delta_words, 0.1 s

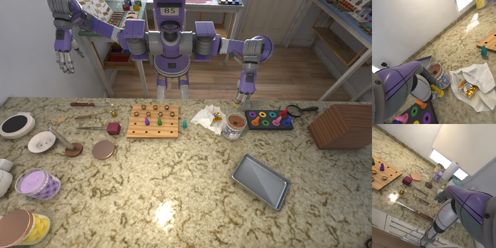R -491 487 680, 0 100 0, -7 0 -100, 96, tips 15 -12 123, 21 106 124, 4 106 125, -13 107 122. L 265 560 541, 0 100 0, 9 0 100, 6, tips 14 -36 124, 25 -59 126, 7 -55 125, -10 -43 55. Base. Camera 694, 3 82 58, 100 -4 0

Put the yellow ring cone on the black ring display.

R right 0 tipaway 0t500500500 L right 63 down 4 away 7 ccw 7 close 6t504488496i498509496m500503499r500501501 B500500500
